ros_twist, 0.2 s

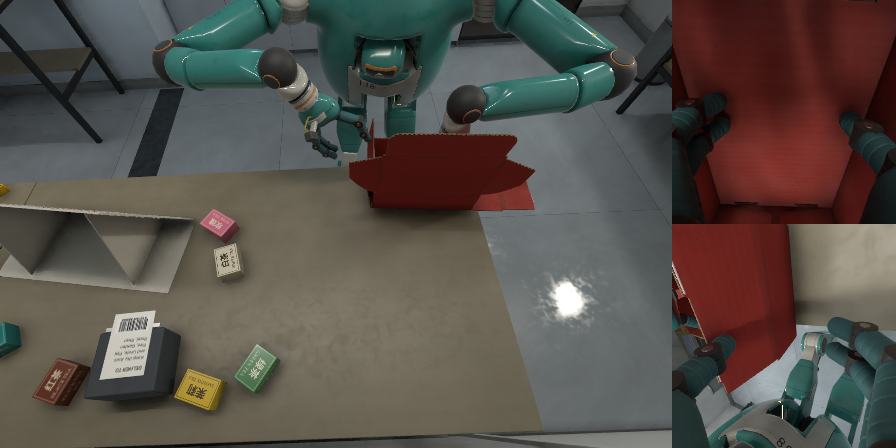R 401 -92 922, -1 55 -84, -6 -84 -55, 77, tips 0 -50 146, 12 44 147, -12 44 147. L 424 124 820, -1 -6 -100, 100 -1 0, 93, tips 0 56 145, 12 -54 147, -12 -54 147. Base. Camera 959 -71 1491, -51 -6 -86, -5 100 -4

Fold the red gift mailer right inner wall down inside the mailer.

right_twist: {linear: {x: 0.010, y: 0.034, z: 0.010}, angular: {x: -0.09, y: -0.16, z: 0.14}}
right_gripper: {position: 0.075}
right_thumb: {thumb_x: 0.000, thumb_y: 0.006, thumb_z: 0.000}
right_index: {index_x: 0.000, index_y: 0.000, index_z: 0.000}
right_middle: {middle_x: 0.000, middle_y: 0.000, middle_z: 0.000}
left_twist: {linear: {x: 0.000, y: 0.000, z: 0.000}, angular: {x: 0.00, y: 0.00, z: 0.00}}
left_gripper: {position: 0.093}
left_thumb: {thumb_x: 0.000, thumb_y: 0.000, thumb_z: 0.000}
left_index: {index_x: 0.000, index_y: 0.000, index_z: 0.000}
left_middle: {middle_x: 0.000, middle_y: 0.000, middle_z: 0.000}
cmd_vel: {linear: {x: 0.000, y: 0.000}, angular: {z: 0.00}}
